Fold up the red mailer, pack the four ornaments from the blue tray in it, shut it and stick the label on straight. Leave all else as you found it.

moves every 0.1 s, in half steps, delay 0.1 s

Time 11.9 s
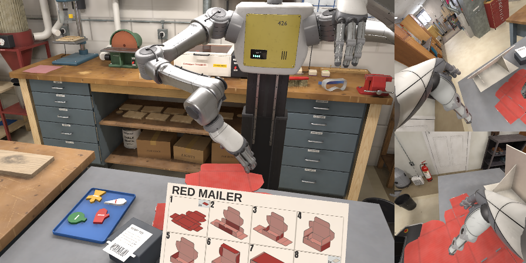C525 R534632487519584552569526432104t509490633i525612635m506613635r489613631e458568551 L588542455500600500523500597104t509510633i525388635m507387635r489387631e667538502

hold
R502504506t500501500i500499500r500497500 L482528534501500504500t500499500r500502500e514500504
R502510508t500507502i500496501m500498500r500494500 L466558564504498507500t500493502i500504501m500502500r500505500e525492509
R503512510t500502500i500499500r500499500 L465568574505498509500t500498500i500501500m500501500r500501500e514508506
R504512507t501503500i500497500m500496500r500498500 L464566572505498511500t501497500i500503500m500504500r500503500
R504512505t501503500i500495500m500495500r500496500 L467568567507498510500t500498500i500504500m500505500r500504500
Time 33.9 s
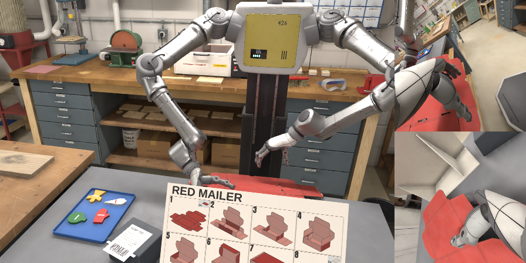C525 R524663468594520472465557425075t511505634i525596635m507597635r488597632e454578560 L575671542496600508600504495100t509507634i525391635m507391635r488390632e667570506

L471510544491534498500r500498500
L473510543491534498500t500502500i500498500m500498500r500498499
L474510542491534498500e415492484
L480522533494526500500t500501500r500499500e434506494
L490544515
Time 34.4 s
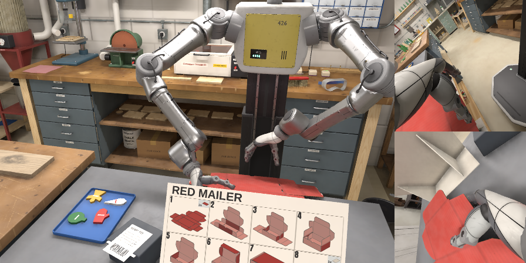C525 R524663468594520472465557425075t511505634i525596635m507597635r488597632e454578560 L568674552499600501594501466104t509510633i525389635m507388635r488387631e645569501

L499560502
L502564499
L501548502
L501522502
hold
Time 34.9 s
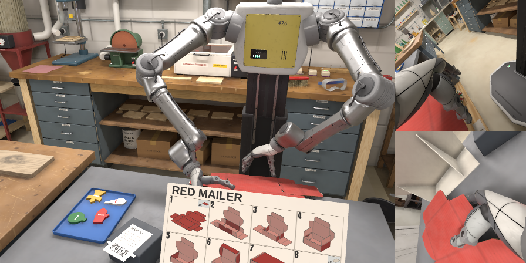C525 R524663468594520472465557425075t511505634i525596635m507597635r488597632e454578560 L566689554499600500592501461104t509510633i525389635m507387635r488387632e643581505

hold
hold
L503514503
L505530503
L500522494
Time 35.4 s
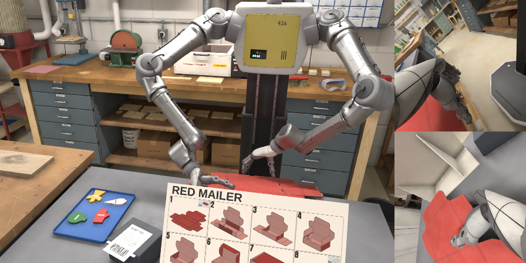C525 R524663468594520472465557425075t511505634i525596635m507597635r488597632e454578560 L566692554499600500592501461104t509510633i525389635m507387635r488387632e644583506

L498504484
R496498495500502500500 L496498478
R491500490500504500500 L494496479
R489500489500506500500 L494492477
R488496487 L495488474
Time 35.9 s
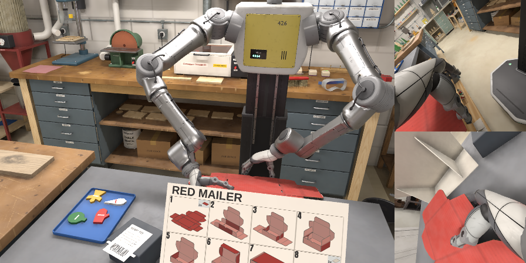C525 R523663467593520471464557426075t511505634i525596635m507597635r488597632e455579559 L565693550499600500592501461104t509510633i525389635m507387635r488387632e645585506

R490496486498504501500 L495488476
R488498487500506500500 L496488478
R489498489500506500500 L496488478
R490496488500504500500 L496486478
R489498489500504500500 L497486480
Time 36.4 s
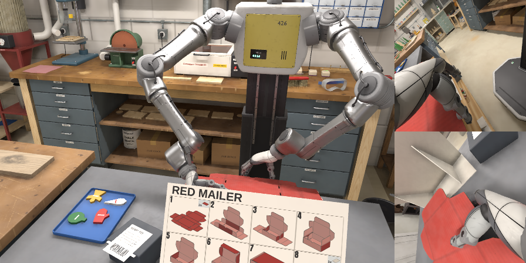C525 R519663463592520466461557428075t511505634i525596635m507597635r488597632e455579559 L564690542499600500592501461104t509510633i525389635m507387635r488387632e645581505

R486498487501506502500 L497488482t500499500
R489498489499506502500 L497488482
R489496489498506501500 L497488480
R489498489 L497492488t500501500
R491498490500504500500
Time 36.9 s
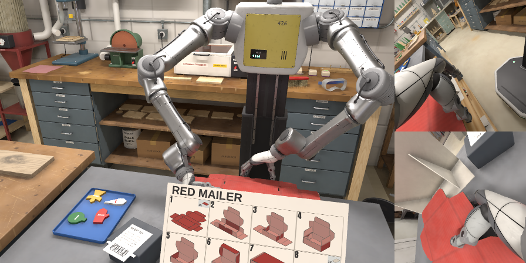C525 R515663458590520462457557429075t511505634i525596635m507597635r488597632e456579558 L562687537499600500592501461104t509509633i525389635m507387635r488387632e645577503

R495496495
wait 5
R503498503
hold
hold
hold
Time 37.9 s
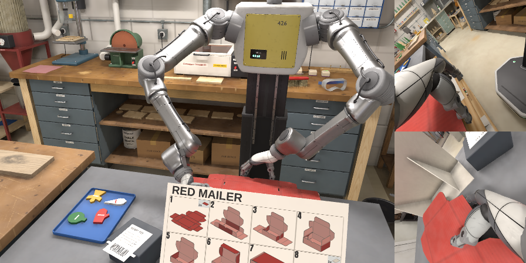C525 R514663457590520460456557430075t511505634i525596635m507597635r488597632e457580558 L562687537499600500592501461104t509510633i525389635m507387635r488387632e644577503

L505478509
L508456514
L511434509
R501496504 L515424502500498500500t500499500i499500500m500501500r500501500
L525440491504488501500t500496501i500501500
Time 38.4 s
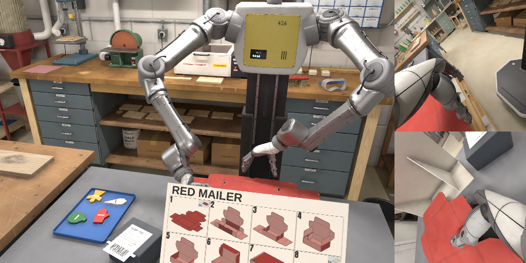C525 R514663457590520460456557430075t511505634i525596635m507597635r488597632e457580558 L564676538499600500592501461104t509510633i525389635m507387635r488387632e645569501

L533464485507476502500t500498501i500499500
L538480479509470502500t500497501i501500500m500501500r500502500
L541486474509466502500t500499500i500502500m500502500r500501500
L539488477509466502500i500502501m500501500r500503500e570506522
L535488478509466504500t500492501i500506501m500503500r500503500e567508525
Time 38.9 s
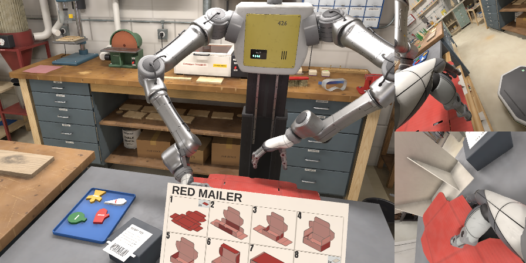C525 R514663457590520460456557430075t511505634i525596635m507597635r488597632e457580558 L573668532497600506599504486100t509506634i525391636m507389635r489389632e661563502

L533488476507466504500t500499500i500502500m500503500r500502500e568510529
L534486474507466502500t500497500i500501500m500502500r500503500
L536484473509466502500t500488501i500505501m500504500
L535484476509466504500t500501499i500501499m500503500
L532486474507466504500t499502499i500499499m500501500r500502500
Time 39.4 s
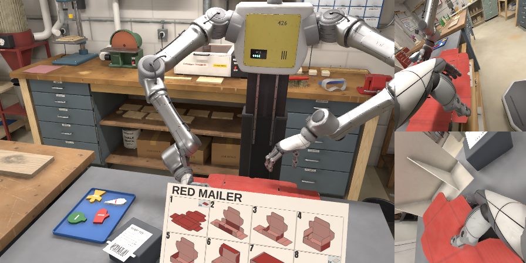C525 R514663457590520460456557430075t511505634i525596635m507597635r488597632e457580558 L581664526492599512599506516089t510499635i525395636m507393635r489393631e679564510

L530486473507466502500t499495500i500503500m500503500r500503500
L531486471507468502500t500500499i500501500r500502500
L531486469507468504500t500498500i500502500m500502500r500503500
L527490470507466504500t500490500i500507500m500504500r500502500
L519494472507466504500t500500499i500501500m500503500r500502500
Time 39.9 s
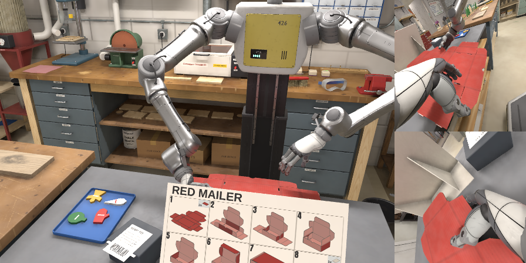C525 R514663457590520460456557430075t511505634i525596635m507597635r488597632e457580558 L591660516484597516587506549083t511497634i525398636m507397635r489397631e693565519

L510498470506466507500t500502500m500501500r500502500
L503500468502466508500t499505499i500499499m500501500
L502500468502466508500t500498500i500501500r500502500e510530520
L503500468502466508500t501490500i500504500m500503500r500503500e507526517
L503500468502466508500t500499500i500502500
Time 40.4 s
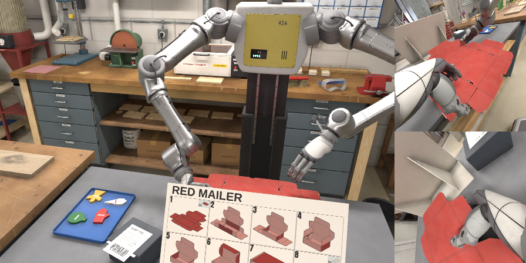C525 R514663457590520460456557430075t511505634i525596635m507597635r488597632e457580558 L593660507472595514566508575078t511495634i525401636m506400635r489400631e700570526

L503500468502464508500t500497500i500502500r500503500
L501500466502466508500t500503500i500502500m500502500
L499500465502466508500t500501500i500501500
L500502465502466508500t500499500i500499500m500501500r500502500
L502504464502466508500t500494500i500502500m500501500r500503500e491526505
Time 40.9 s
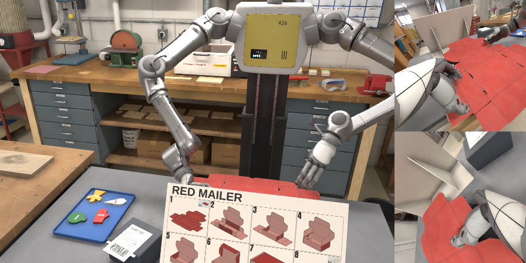C525 R514663457590520460456557430075t511505634i525596635m507597635r488597632e457580558 L593660496462592507538509592072t512492634i525404636m506404635r489404631e701578531

L503514466502472506500t500499500i500501500m500501500r500501500
L503524468501482504500t500499500i500500499r500501500
L506534476501490502500t500502500i500502500m500502500
L503538482t500502500m500502500
L500538494
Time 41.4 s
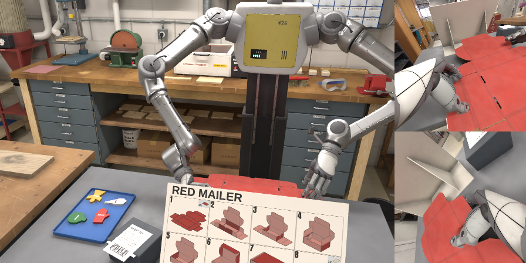C525 R514663457590520460456557430075t511505634i525596635m507597635r488597632e457580558 L594666488457590502520508598069t512490634i525405635m506405635r489406631e698585533

L500536500
L501534502e487524506
L499532504e487522504
L500530506e489522505
hold
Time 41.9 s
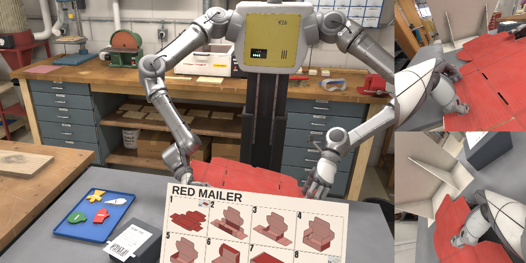C525 R514662458590520460456556430075t511505634i525597635m507597635r488597632e457580558 L594673486457590502520507598068t512491634i525407636m506406635r489405631e696590534

hold
L499528502496500501500r499503501
Lr498503501
L499526504
Ri500499500 L502518506
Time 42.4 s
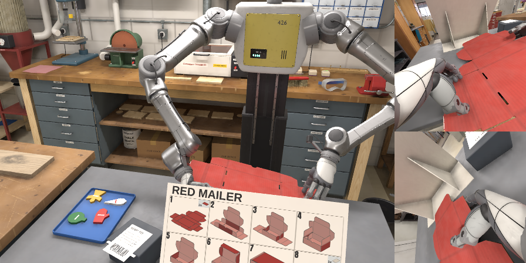C525 R514663458590520460456557430075t511505634i525597635m507597635r488597632e457580558 L594673486458591502520507598069t512491633i525407636m506406635r489405631e696589533

L502508506t500501501
L501496504r498503501
L501482502r498504501
L496462509
L488448518498502501500i500499500r501500500e504470484
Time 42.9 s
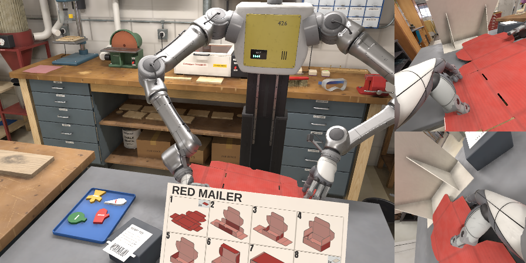C525 R514663457590520460456557430075t511505634i525596635m507597635r488597632e457580558 L594671486458591501520508598069t512492634i525407636m506406635r487408632e697589533

L485462521494512493500r501498499
L483482521488522487500t500501500i500499500m500499500r501496499
L483492519485526483500i500499500
L485492519487528483500i500498500m500498500
L485492521487528483500i500499500r500499500
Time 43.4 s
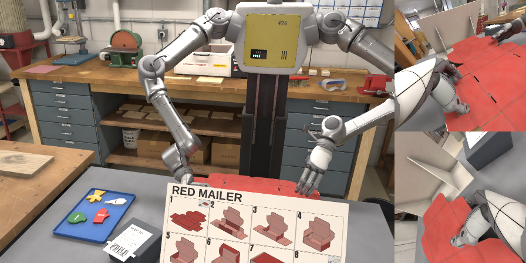C525 R514663457590520460456557430075t511505634i525596635m507597635r488597632e457580558 L591664491465594499533514593071t511493634i525406636m506406635r488405631e696583529

L481492522484528482500t500502500i500499500m500498500r500498500e476478467
L479492522484528482500i500499500m500499500
R501498502 L481492522486528481500i500498500m500499500r500498500
L481492522486528481500m500499500
L483492519487528483500t500502500m500498500r500499500
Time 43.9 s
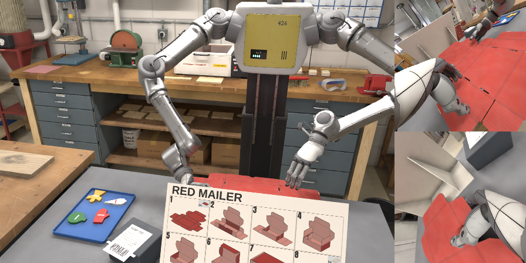C525 R514663457590520460456557430075t511505634i525596635m507597635r488597632e457580558 L586662496483598492562517577075t511494634i525403636m506404635r488403631e691578522

L481492520487528483500i500499500
L479492520486528481500i500498500r500499500e461476465
L477490521486528481500m500499500e457474464
L476490519487526483500t500501500m500499500r500498500e457474466
L476494517484526486500m500499500
